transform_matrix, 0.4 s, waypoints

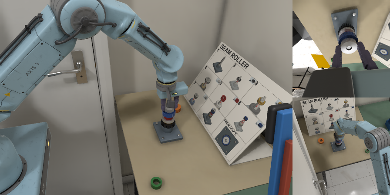R 611 122 133, 0 0 -100, 100 7 0, 36. Base. Camera 384 -504 668, 20 78 -60, 97 -24 0
matrix: -0.067 0.998 0.001 0.611 0.998 0.067 0.000 0.122 0.000 0.001 -1.000 0.133; gripper: 0.036
base: 0.000 0.000 0.000

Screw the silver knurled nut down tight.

matrix: 0.247 0.969 0.001 0.611 0.969 -0.247 -0.002 0.128 -0.001 0.001 -1.000 0.133; gripper: 0.000
